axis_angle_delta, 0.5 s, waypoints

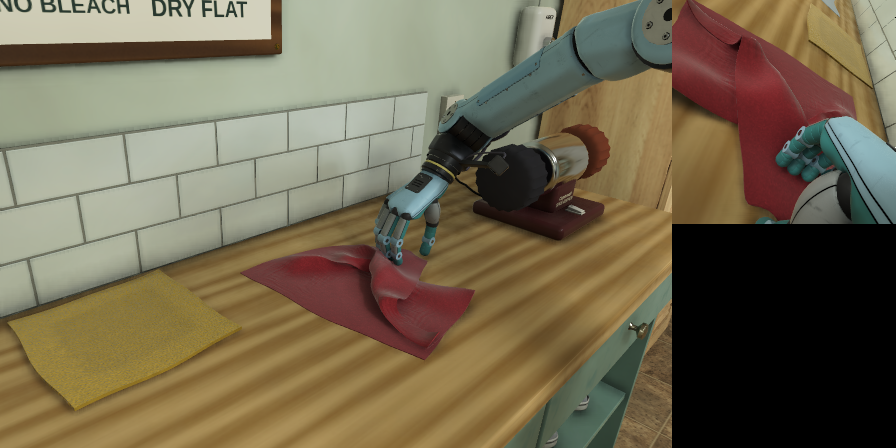R 582 -613 895, 2 1 -100, 82 57 2, 50, tips 15 14 124, 21 79 125, 4 79 125, -13 80 121, -28 81 109. Camera 710 195 1285, 0 -92 -39, -100 -2 3

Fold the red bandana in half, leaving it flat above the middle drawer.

position: 0.2 0.1 -0.2; rotation: 0.89 0.46 0.06 0.1; gripper: 3.9; thumb: 0.0 0.5 0.0; index: 0.0 -0.5 0.1; middle: 0.0 -0.6 -0.1; ring: 0.0 -0.5 0.0; little: 0.0 -0.6 0.0
